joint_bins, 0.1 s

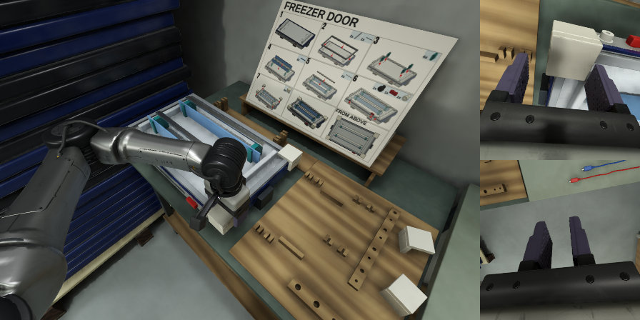R joints 122 78 -74 140 111 -104 66, 303 -320 383, 39 0 -92, -1 -100 0, 25. L joints 70 62 -74 127 -98 95 65, 405 275 119, -1 0 -100, -2 100 0, 72. Torso joints 303. Base. Head 44 48. Camera 217 54 623, 48 46 -74, 69 -72 0

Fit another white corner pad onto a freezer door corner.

128 128 128 128 128 128 128 69 131 118 126 124 128 130 144 195 128 128 128 128 128 128
